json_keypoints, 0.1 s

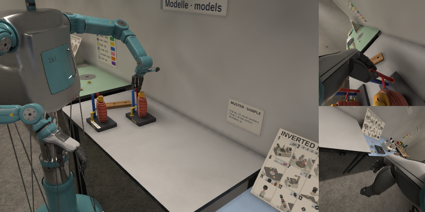R 367 -370 176, 1 0 -100, 100 0 1, 65, tips 15 7 125, 21 87 126, 4 87 125. L 347 408 173, -3 -1 -100, 74 -67 -2, 6, tips 15 -36 124, 21 -57 125, 5 -57 126. Base. Camera 851 -1048 750, -22 89 -41, 97 25 0
{"right": {"points": [365.5, -370.2, 296.0, 324.4, -370.0, 175.4, 409.8, -369.8, 176.6], "thumb": [15.1, 6.7, 124.8], "index": [21.0, 87.2, 125.6], "middle": [4.2, 87.2, 125.3]}, "left": {"points": [350.0, 408.7, 292.6, 356.1, 399.3, 172.5, 337.0, 416.7, 172.9], "thumb": [15.4, -36.2, 124.4], "index": [20.9, -57.2, 125.3], "middle": [4.6, -57.2, 125.7]}, "base": [0.0, 0.0, 0.000]}

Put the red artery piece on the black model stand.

{"right": {"points": [365.6, -370.2, 296.0, 324.4, -370.0, 175.5, 409.8, -369.8, 176.6], "thumb": [15.2, 7.3, 124.8], "index": [21.0, 86.5, 125.7], "middle": [4.1, 87.0, 125.3]}, "left": {"points": [350.1, 408.2, 291.8, 354.1, 400.8, 171.7, 339.3, 414.2, 172.0], "thumb": [15.4, -43.6, 122.2], "index": [21.0, -52.8, 123.3], "middle": [4.3, -52.6, 123.2]}}
